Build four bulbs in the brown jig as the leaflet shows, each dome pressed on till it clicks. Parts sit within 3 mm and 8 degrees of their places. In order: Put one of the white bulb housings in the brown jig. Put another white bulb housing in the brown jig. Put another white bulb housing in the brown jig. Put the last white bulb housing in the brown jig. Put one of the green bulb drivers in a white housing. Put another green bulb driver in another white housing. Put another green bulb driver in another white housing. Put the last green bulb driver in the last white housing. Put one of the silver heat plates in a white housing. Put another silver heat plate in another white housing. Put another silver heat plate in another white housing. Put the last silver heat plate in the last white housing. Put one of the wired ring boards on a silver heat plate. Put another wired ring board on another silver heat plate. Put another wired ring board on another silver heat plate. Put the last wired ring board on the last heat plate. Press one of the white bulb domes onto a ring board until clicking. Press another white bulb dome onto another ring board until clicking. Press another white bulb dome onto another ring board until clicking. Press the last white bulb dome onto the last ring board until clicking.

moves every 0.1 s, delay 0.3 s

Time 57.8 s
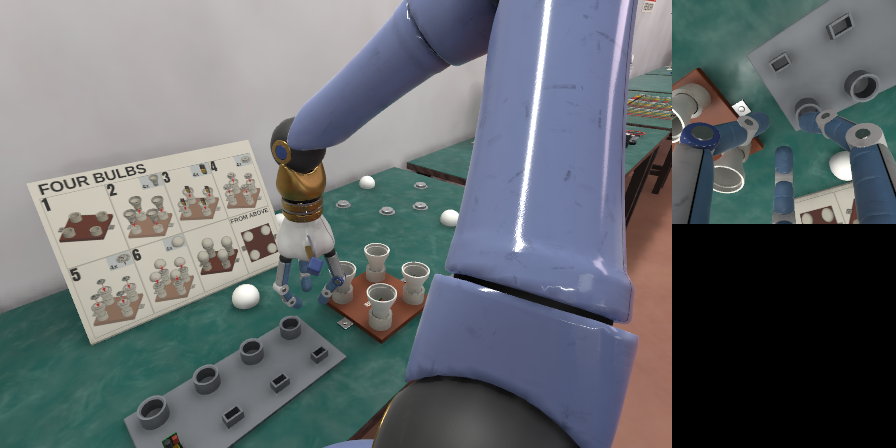C528 R485598364499600500405499532031t500476647i521512646m480512646e539487325

R468504459
R469504460
R469504460
R468504460
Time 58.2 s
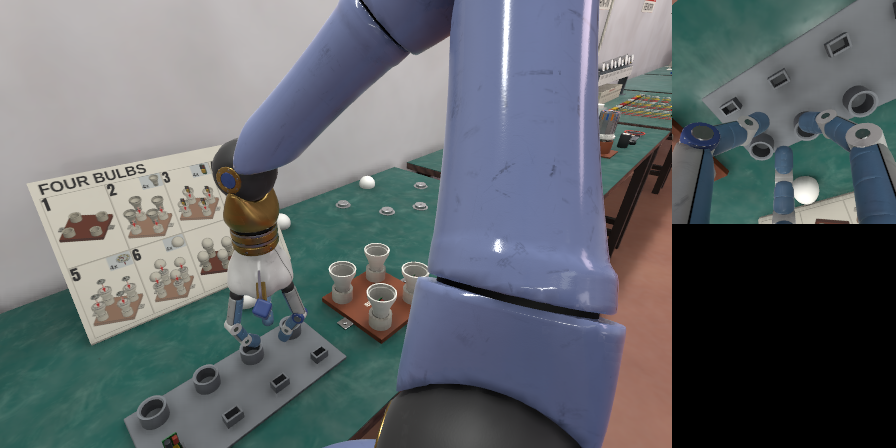C528 R471600346499600500405499532031t500476647i521512646m480512646e527483322

R469504460
R471506462
R477511471
R485515481
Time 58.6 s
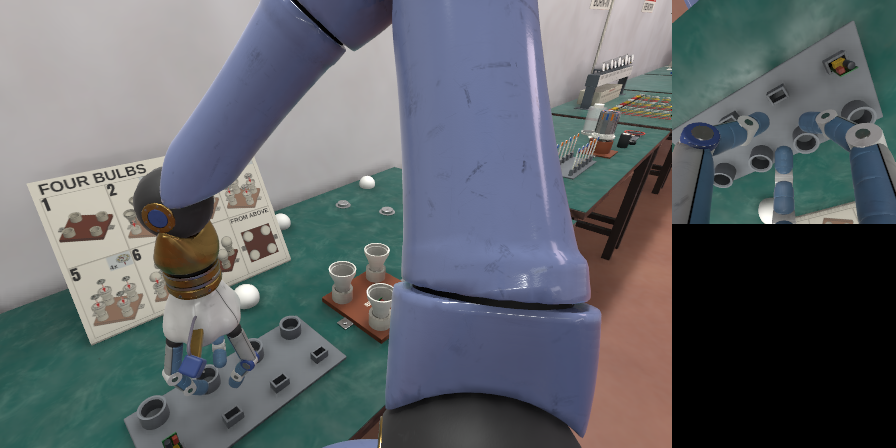C528 R457602327499600500405499532031t500476647i521512646m480512646e515483321

R493515490e487512513
R497514497e495513516
R499508500e498509510
R500502500
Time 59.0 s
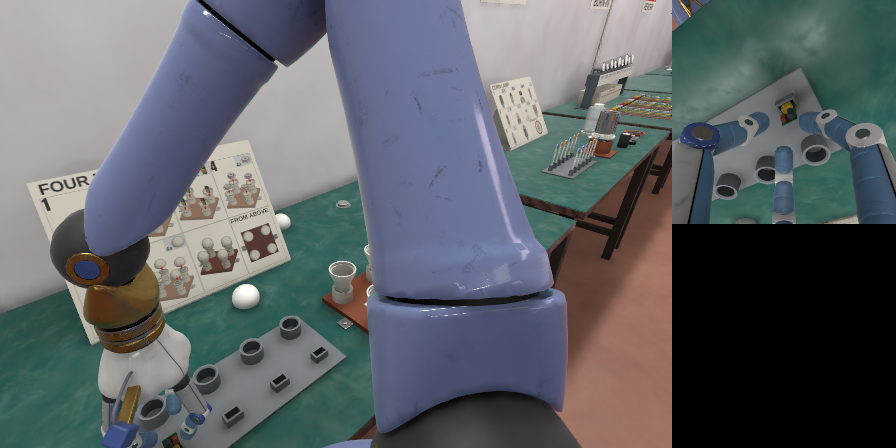C528 R448607316499600500405499532031t500476647i521512646m480512646e505486325

hold
hold
R501500500t500503500i498499500m502499500
Rt500506500i496498500m504498500
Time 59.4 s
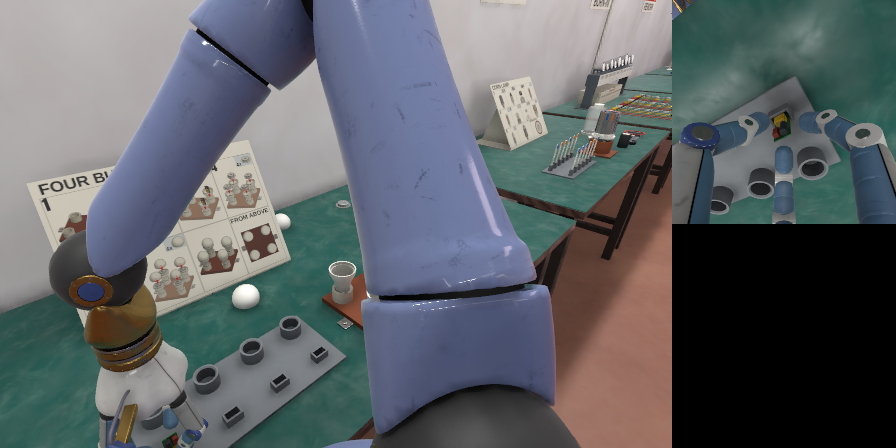C528 R448610316498600500405498532031t500476647i521512646m480512646e504488327

R501500500
R501500500t500506500i496498500m504498500
Rt500506500i496497500m504498500
Rt500506500i496497500m504498500
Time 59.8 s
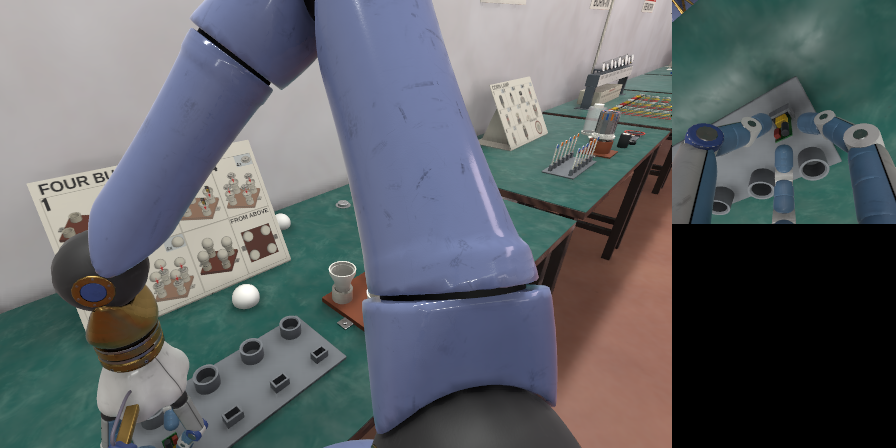C528 R448610316498600500405498532024t500481647i518510647m482510646e505488327

Rt500506500i496497500m504498500
Rt500506500i496498500m504498500
Rt500506500i495498500m504497500
Rt500502499i497499499m502498499
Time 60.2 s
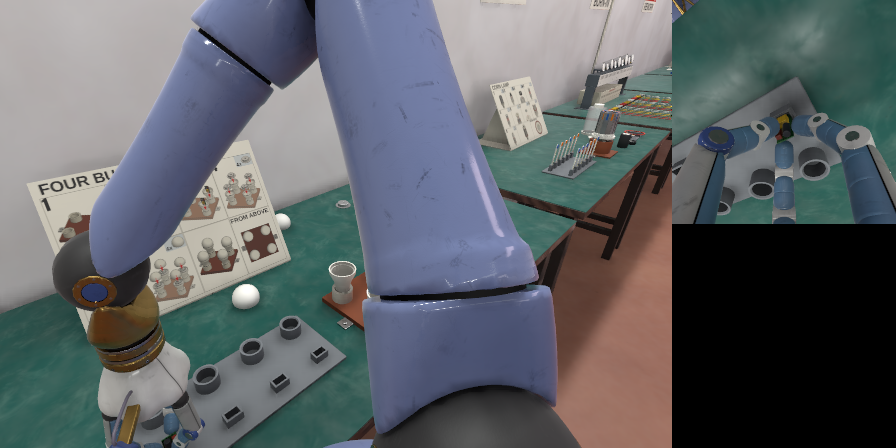C528 R448610316498600500405498532013t500488647i514508647m487508646e505488327

Rt500505496i494496496m506496496
R500499500t500508494i490494493m510493493
R500491500i489493493m511493493
R501480501i490494494m510494494
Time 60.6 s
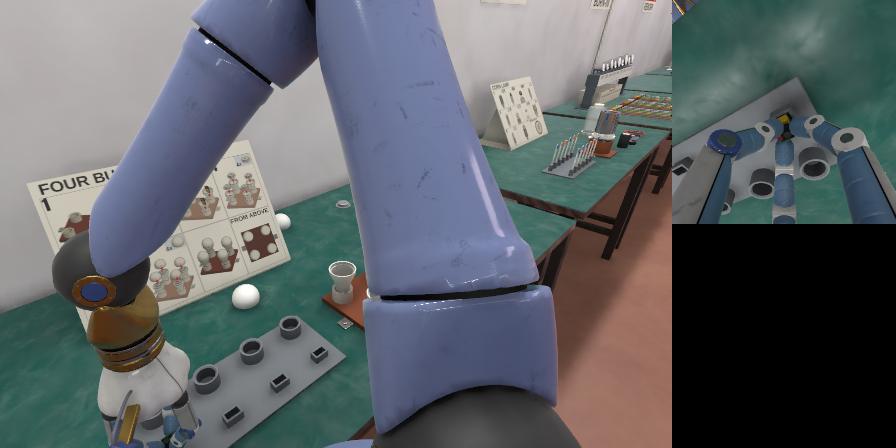C528 R448610316498600500405498532010t500490647i512507647m487508647e505488327

R504470507t500508496i491495495
R509464514
R517467524
R523475533
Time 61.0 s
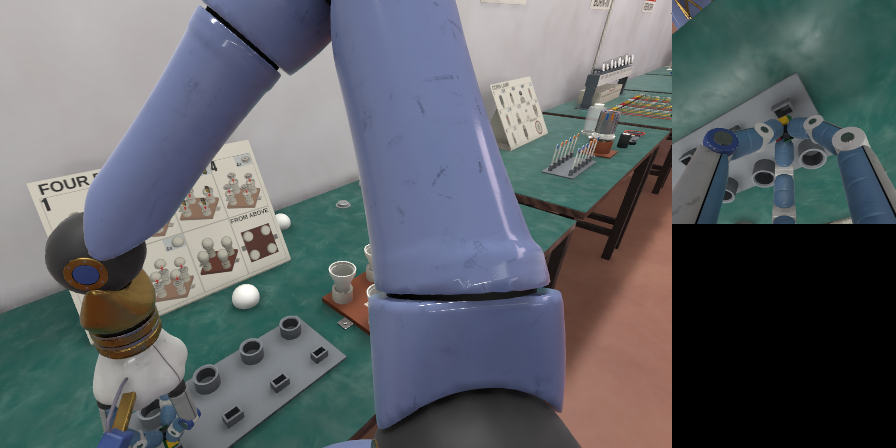C528 R449602317498600500405498532008t500491646i511506646m488507646e511485324

R527484539
R528489541
R529493542
R530496542
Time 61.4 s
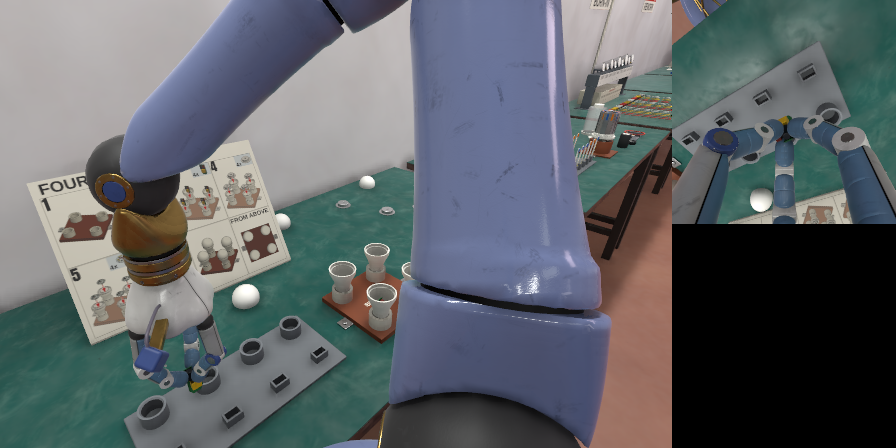C528 R458590330498600499405498532008t500491646i511506646m489507646e526482320

R530497542
R529498541
R529498542
R530498543
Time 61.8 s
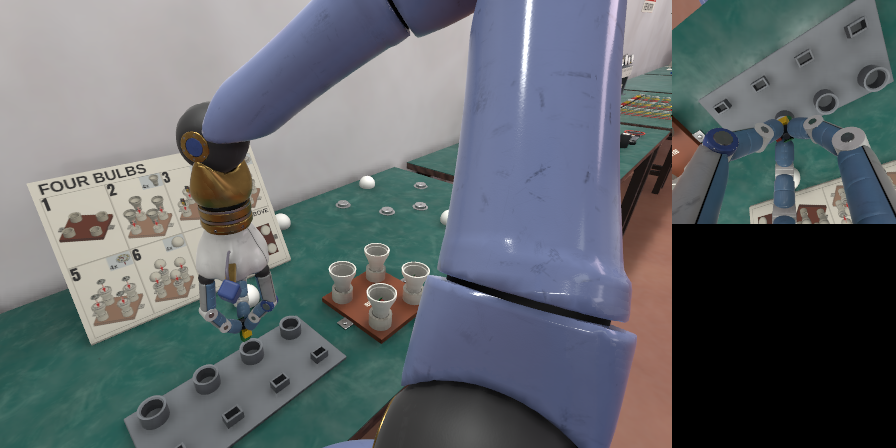C528 R471588349497600499405498532008t500491646i511506646m489507646e538485322

R530498542
R530499542
R529499542
R528499542
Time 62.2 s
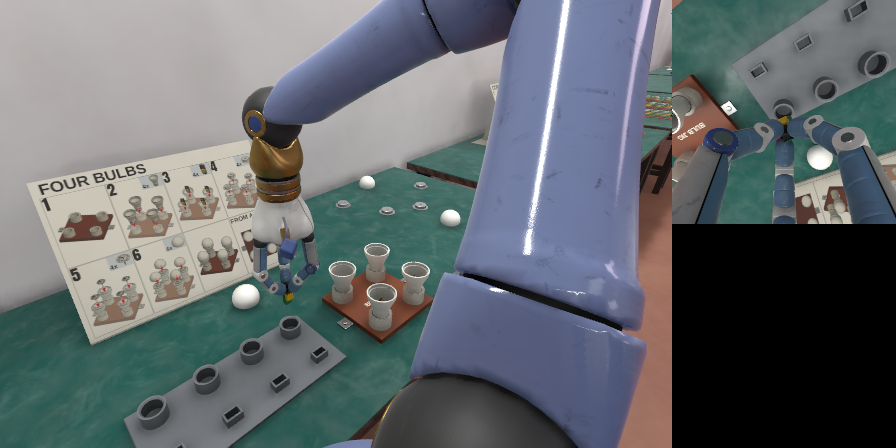C528 R484587367497600499405498532008t500491646i511506646m489507646e547491326

R528500540m509493495
R525502536
R519505527
R511507517
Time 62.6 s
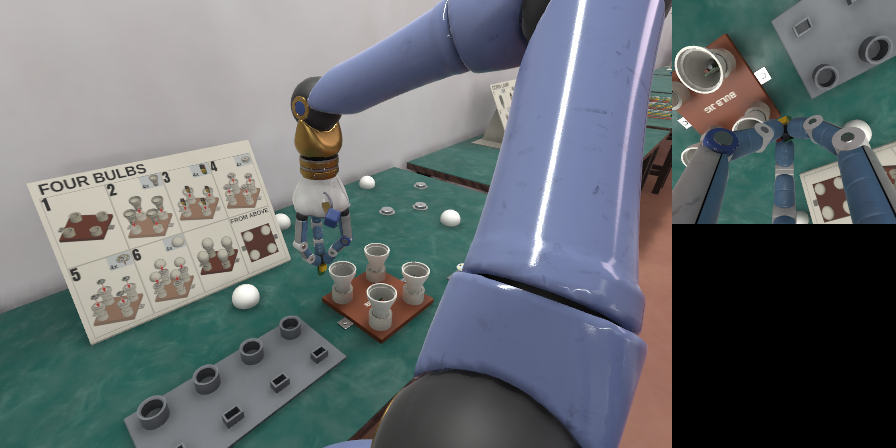C528 R497587385498600499405498532008t500491646i511506646m489507646e552498331

R504504508
R501501502
hold
hold
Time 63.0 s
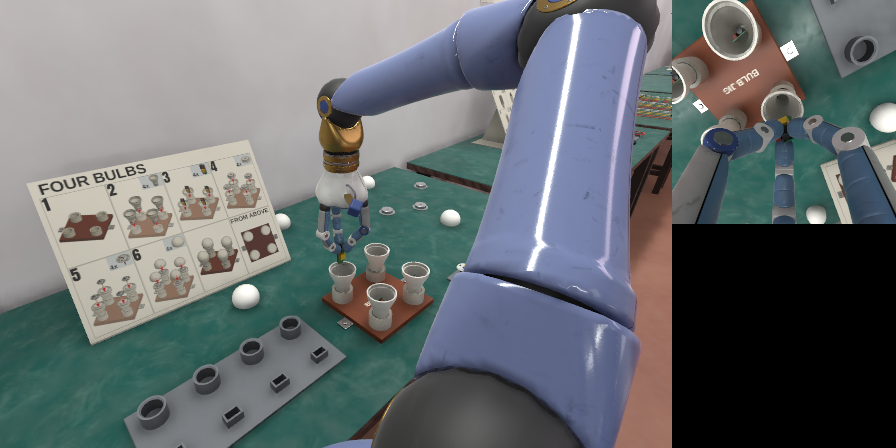C528 R502589394498600499405498532008t500491646i511506646m488507646e553502334

R500505499
R499511499
R499516499
R500519499
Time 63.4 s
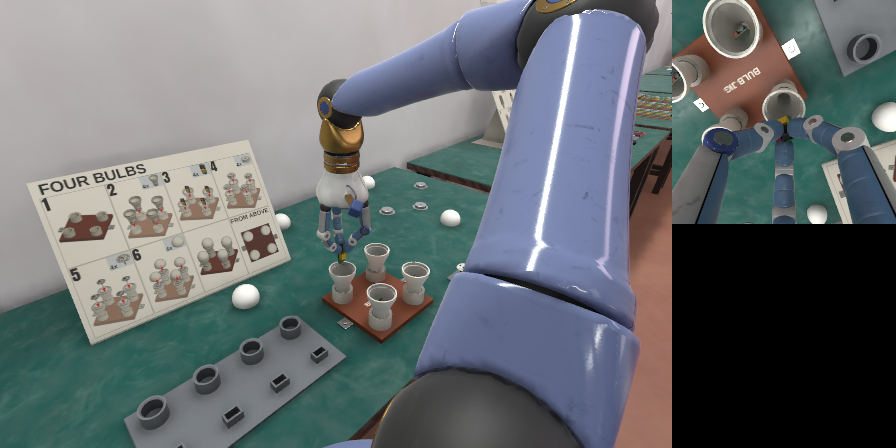C528 R502590393498600500405498532008t500491646i511506646m488507646e553502334

R500517500
R500512500
R500506500
hold
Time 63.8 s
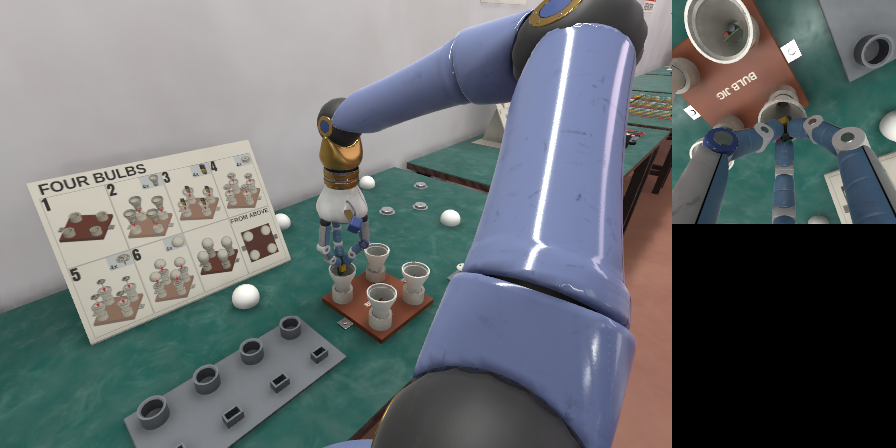C528 R502597393498600499405498532008t500491646i511506646m488507646e554505337

Rm509492494
hold
Rt500506497i494497497m507494496
Rt500502499i498499499m503498499
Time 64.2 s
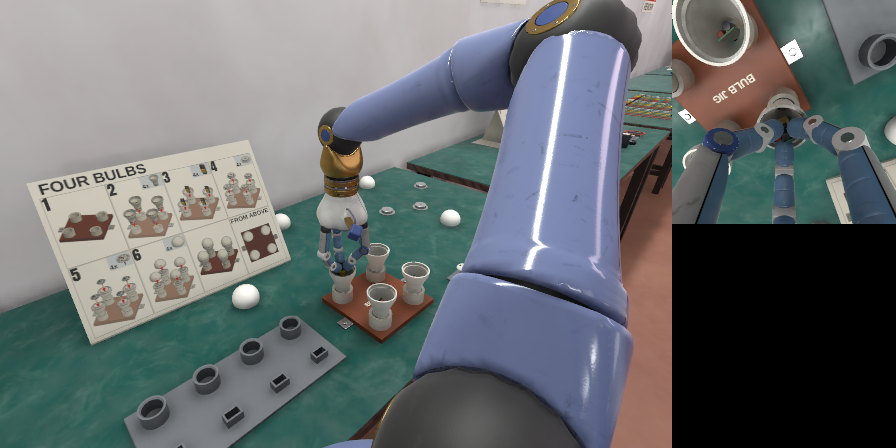C528 R502599393498600499405498532008t500491646i511506646m488507646e554506337

Rt500499500i501500500m500501500
Rt500499500i501501500m499501500
Rt500498500i502501500m498501500
Rt500498500i502501500
